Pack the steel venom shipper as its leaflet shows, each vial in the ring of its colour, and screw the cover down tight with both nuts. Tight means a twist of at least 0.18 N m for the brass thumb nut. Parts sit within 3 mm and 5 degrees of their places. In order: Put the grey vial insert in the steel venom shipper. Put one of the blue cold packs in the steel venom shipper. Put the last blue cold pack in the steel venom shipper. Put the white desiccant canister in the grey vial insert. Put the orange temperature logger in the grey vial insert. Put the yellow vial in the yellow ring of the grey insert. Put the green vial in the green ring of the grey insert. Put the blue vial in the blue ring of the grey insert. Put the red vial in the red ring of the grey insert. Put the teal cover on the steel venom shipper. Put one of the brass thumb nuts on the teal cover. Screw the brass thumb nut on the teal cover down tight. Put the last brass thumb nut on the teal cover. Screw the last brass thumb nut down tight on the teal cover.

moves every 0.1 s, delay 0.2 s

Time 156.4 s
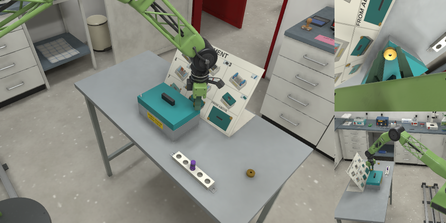C543 R528680448500600500499500400029e446538426

R500499500500536500500
R500499500500541500500
R500499500500541500500
R500499500500541500500
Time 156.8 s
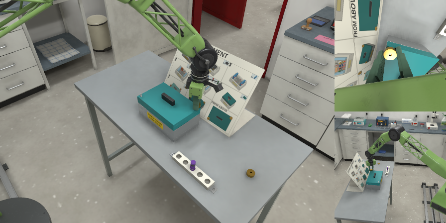C543 R528680448500600500455500411029e446538426

R499499500500541500500
R499499500500541500500
R499499500500541500500
R499499500500541500500
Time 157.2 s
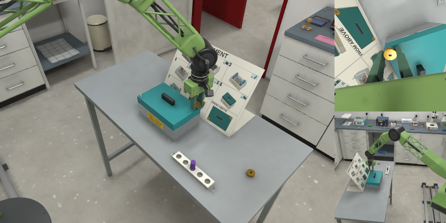C543 R528680448500600500415500447029e446538426

R499499500500541500500
R499499500500541500500
R499499500500541500500
R499499500500541500500
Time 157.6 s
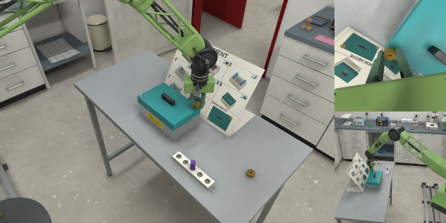C543 R528680448500600500400500505029e446538426

R499499500500541500500
R499499500500541500500
R499499500500541500500
R499499500500541500500
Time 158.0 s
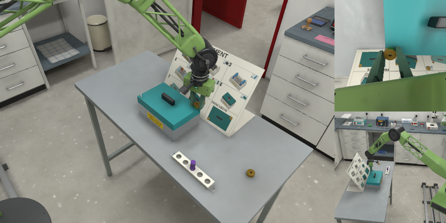C543 R528680448500600500426500567029e446538426

R499499500500541500500
R499499500500541500500
R499499500500541500500
R499499500500541500500
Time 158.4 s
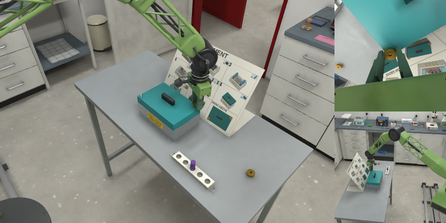C543 R528680448500600500470500596029e446538426

R499499500500541500500
R499499500500541500500
R499499501500541500500
R499499501500541500500
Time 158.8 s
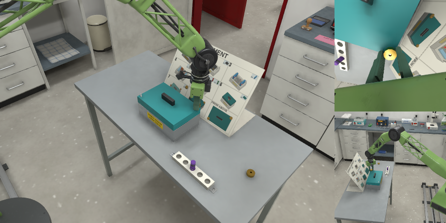C543 R528680448500600500531500595029e446538426

R499499501500540500500
R499499500500540500500
R499499500500541500500
R499499501500541500500
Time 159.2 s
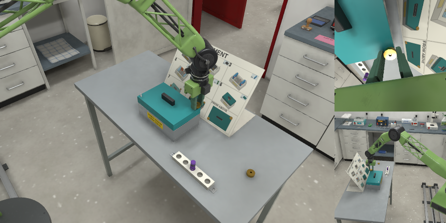C543 R528680448500600500584500555029e446538426

R499499501500541500500
R499499501500541500500
R499499501500541500500
R499499501500541500500
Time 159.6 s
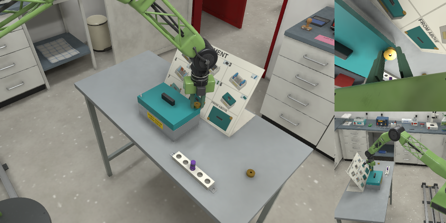C543 R528680448500600500600500504029e446538426

R499499501500541500500
R499499501500541500500
R500499501500538500500
R500499501500529500500
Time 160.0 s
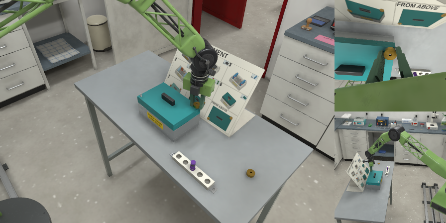C543 R528680448500600500584500446029e446538426

R500499501500519500500
R500499501500509500500
hold
hold
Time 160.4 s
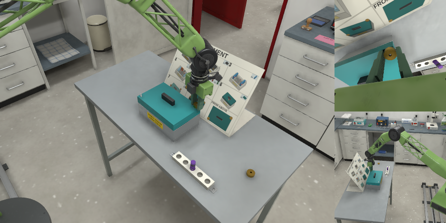C543 R528680448500600500553500415029e446538426

R500499501500499500515
R500499501500496500508
R499500500500490500500
R500501500500483500500
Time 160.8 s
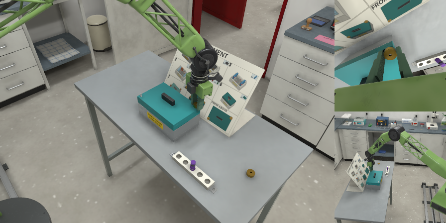C543 R528680448500600500551500414032e446538426

R500500500500472500500
R500500500500463500500
R500500500500459500500
R500500500500459500500
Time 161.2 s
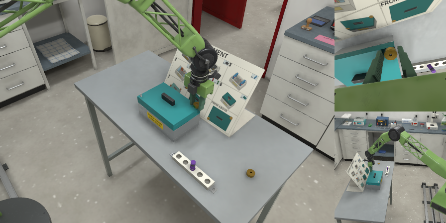C543 R528680448500600500571500430037e446538426

R500500500500459500500
R500500500500458500500
R500500500500458500500
R500500500500458500500
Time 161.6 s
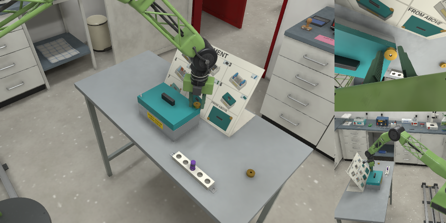C543 R528680448500600500600500491037e446538426

R500500500500459500500
R500500500500459500500
R500500500500458500500
R500500500500458500500
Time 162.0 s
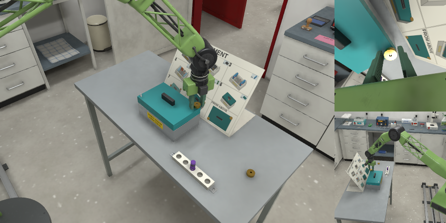C543 R528680448500600500590500544037e446538426

R500500500500459500500
R500500500500459500500
R500500500500458500500
R500500500500458500500
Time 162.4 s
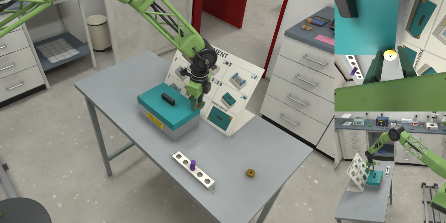C543 R528680448500600500547500588037e446538426

R500500500499459500500
R500500500499459500500
R500500500500458500500
R500500499500460501500
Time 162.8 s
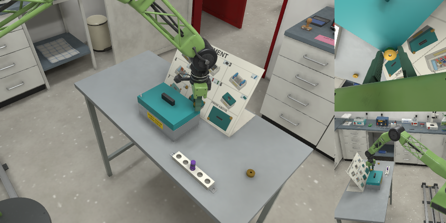C543 R528680448500600500487500599037e446538426

R500500500500468500500
R500500501500478500500
R500500500500488500500
hold
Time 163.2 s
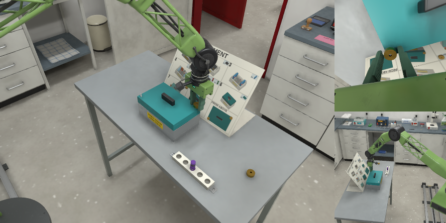C543 R528680448500600500436500577037e446538426

R500500500
hold
R500500500500501500463
R500500500
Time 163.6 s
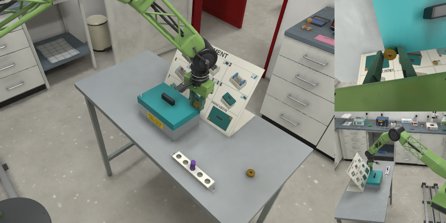C543 R528680448500600500428500570037e446538426

R500500500500500500500
hold
R499499500500501500500
R499499500500508500500
